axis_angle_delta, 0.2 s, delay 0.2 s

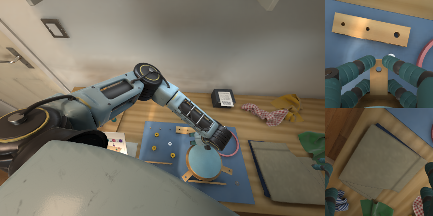R 378 -441 282, 0 1 -100, 50 87 1, 112, tips 19 -66 131, 19 66 131, -19 66 131, -19 -66 131. L 385 -27 98, 26 18 -95, 57 -82 0, 7, tips 19 11 129, 19 -12 129, -19 -18 131, -19 18 131. Base. Head 29 57. Camera 114 30 710, 47 26 -84, 48 -88 0

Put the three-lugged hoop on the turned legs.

right position: 0.0 0.0 0.0; rotation: -0.78 -0.62 -0.06 0.1; index: 0.0 0.0 0.0; ring: 0.0 0.0 0.0
left position: 1.6 8.6 3.1; rotation: 0.04 0.02 1.00 16.8; gripper: 0.0; thumb: 0.0 -0.4 -0.1; index: 0.0 0.7 -0.3; middle: 0.0 1.2 -0.4; ring: 0.0 -1.2 -0.4
base: 0.0 0.0 0.0
head: 0.0 -0.1
